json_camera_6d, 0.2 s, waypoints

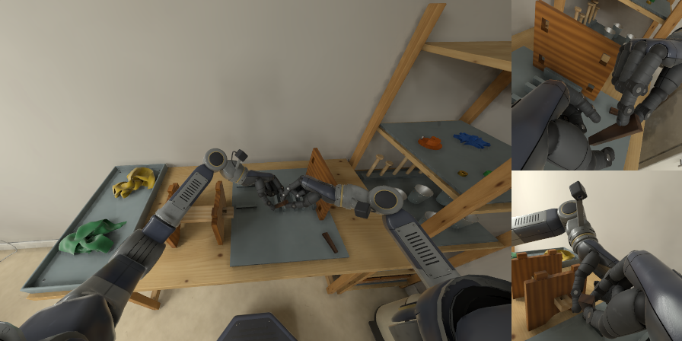R 92 92 511, -71 54 44, -52 -83 19, 1, tips 15 36 124, 16 58 125, 7 45 63, -10 42 56, -22 41 51. L 70 102 549, 50 86 -7, -73 38 -57, 22, tips 15 -21 125, 15 -72 125, 6 -43 74, -10 -41 65, -22 -40 58. Base. Camera 1495, 0 -72 -69
{"right": {"position": [0.092, 0.092, 0.511], "rotation": [-0.469, 0.097, -0.878, -0.519, -0.834, 0.185], "gripper": 0.001, "thumb": [0.015, 0.036, 0.124], "index": [0.016, 0.058, 0.125], "middle": [0.007, 0.045, 0.063], "ring": [-0.010, 0.042, 0.056], "little": [-0.022, 0.041, 0.051]}, "left": {"position": [0.070, 0.102, 0.549], "rotation": [0.465, -0.337, -0.819, -0.728, 0.380, -0.570], "gripper": 0.022, "thumb": [0.015, -0.021, 0.125], "index": [0.015, -0.072, 0.125], "middle": [0.006, -0.043, 0.074], "ring": [-0.010, -0.041, 0.065], "little": [-0.022, -0.040, 0.058]}, "base": [0.000, 0.000, 0.000]}

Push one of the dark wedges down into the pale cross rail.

{"right": {"position": [0.092, 0.092, 0.511], "rotation": [-0.469, 0.097, -0.878, -0.519, -0.834, 0.185], "gripper": 0.000, "thumb": [0.016, 0.048, 0.120], "index": [0.018, 0.045, 0.120], "middle": [0.007, 0.045, 0.063], "ring": [-0.010, 0.042, 0.056], "little": [-0.021, 0.041, 0.051]}, "left": {"position": [0.068, 0.096, 0.548], "rotation": [0.465, -0.337, -0.819, -0.728, 0.380, -0.570], "gripper": 0.022, "thumb": [0.015, -0.021, 0.124], "index": [0.015, -0.071, 0.125], "middle": [0.006, -0.043, 0.074], "ring": [-0.010, -0.040, 0.066], "little": [-0.021, -0.040, 0.058]}, "base": [0.000, 0.000, 0.000]}
